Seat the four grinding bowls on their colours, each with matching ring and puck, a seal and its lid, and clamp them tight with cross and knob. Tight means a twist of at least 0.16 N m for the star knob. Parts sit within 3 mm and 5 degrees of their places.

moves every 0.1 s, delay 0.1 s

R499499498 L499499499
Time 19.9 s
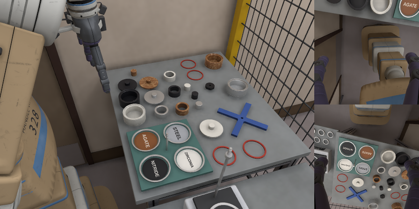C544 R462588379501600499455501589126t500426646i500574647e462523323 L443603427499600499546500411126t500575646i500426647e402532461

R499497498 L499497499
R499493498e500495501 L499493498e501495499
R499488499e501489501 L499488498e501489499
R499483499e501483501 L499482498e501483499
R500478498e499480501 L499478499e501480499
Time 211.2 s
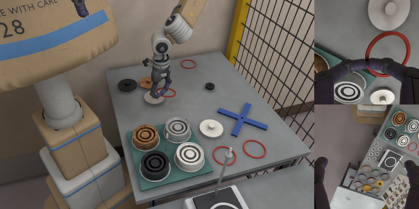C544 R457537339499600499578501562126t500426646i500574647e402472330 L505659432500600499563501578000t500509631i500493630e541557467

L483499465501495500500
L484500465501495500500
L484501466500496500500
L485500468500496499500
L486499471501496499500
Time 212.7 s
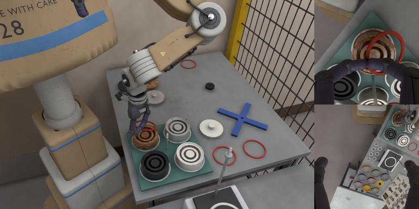C544 R457537339499600499578501562126t500426646i500574647e403472330 L487661390500600500548500588000t500509631i500494630e533570406

L499506490
L500507492
L499506493
L498504494
L499502496
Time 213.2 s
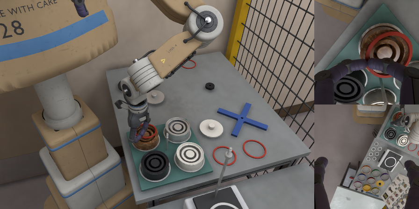C544 R457536339499600499578501562126t500426646i500574647e402472330 L487665385500600500547500588000t500509630i500493630e531572405

L499501498
L499500499
hold
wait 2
L499499500
L499500499
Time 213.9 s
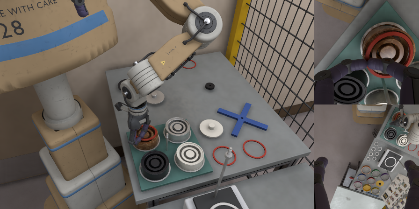C544 R457536339499600499578501562126t500426646i500574647e402472330 L487666384500600500547500588000t500509630i500493630e530572404

L499502499
L499503500
L499503500
L499503500
L499502501
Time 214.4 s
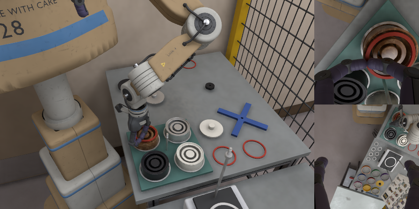C544 R457537339499600499578501562126t500426646i500574647e402472330 L487668384500600500547500588000t500509630i500493630e530573404

L498502501
hold
L498501500
L499500500
hold
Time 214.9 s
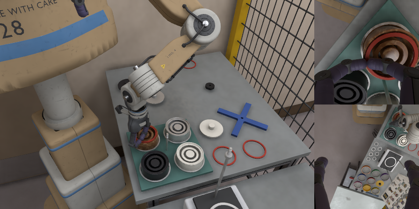C544 R457536339499600499578501562126t500426646i500574647e402472330 L487669384500600500547500588000t500509630i500493631e530574405

hold
L499498501
L500498501
hold
L499499501
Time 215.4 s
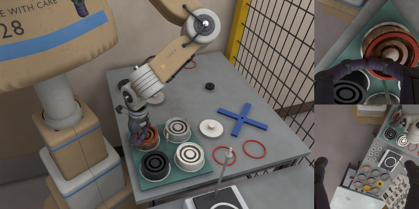C544 R457537339499600499578501562126t500426646i500574647e402472330 L487669384500600500547500588000t500509630i500493631e530574405

hold
hold
hold
L498499501
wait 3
Lt500498499i500502499
Lt500499500i500501500
Lt500502500i500498500
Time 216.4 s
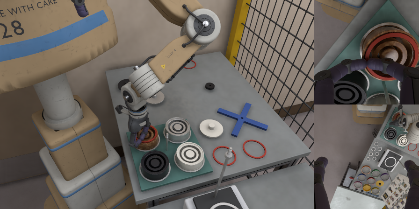C544 R457537339499600499578501562126t500426646i500574647e402472330 L487669384500600500547500588000t500509630i500493631e530574405

Lt500505500i500495500
Lt500509500i500490500
hold
hold
hold
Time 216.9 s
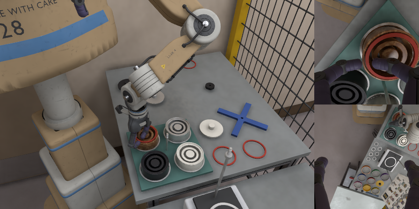C544 R457536339499600499578501562126t500426646i500574647e402472330 L487669384500600500547500588016t500517631i500485631e530574405

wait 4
L499495500
L499490501
L500486504
L501485508500499500500
L503488516500498500500e509492507
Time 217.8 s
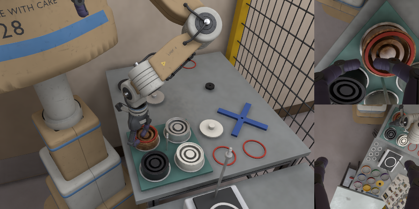C544 R457537339499600499578501562126t500426646i500574647e402472330 L488666385500600500547500588018t500518630i500483631e531573405

L506492525500497500500
L508495533500497500500
L508497538500497500500
L509497542500496499500
L510496546500495499500
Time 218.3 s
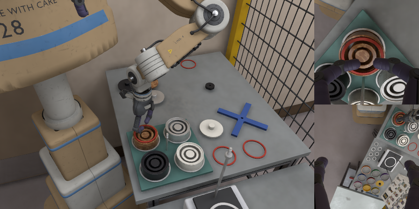C544 R457537339499600499578501562126t500426646i500574647e402472330 L491663398500600499543501590018t500518630i500483631e537571415

L510496548501495500500
L510497549500495500500
L511498549500495500500
L512498549500495500500
L515498548500495500500
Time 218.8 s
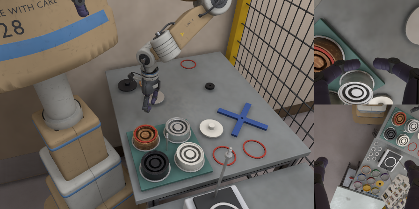C544 R457536339499600499578501562126t500426646i500574647e402472330 L497662423501600500535500594019t500518630i500483631e543567444

L517498547499495500500
L521498546499494500500
L524499546499493500500
L524501544499493500500
L525501545499493500500
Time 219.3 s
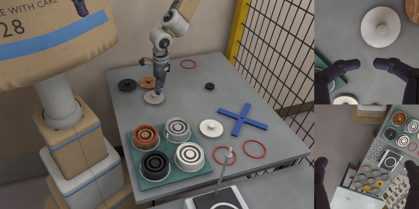C544 R457536339499600499578501562126t500426646i500574647e402472330 L508662448501600501525499597019t500518630i500483631e539550475

L525501543499493500500
L526502542500493500500
L526502543500493500500
L524502543500493500500
L524502546500493499500
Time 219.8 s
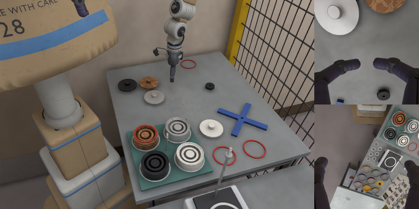C544 R457537339499600499578501562126t500426646i500574647e402472330 L522663470500600500512500599019t500518630i500483631e535539484

L523502544500493499500
L523501542500493500500
L522501539500493500500
L522502537500493499500
L520502534500494499500
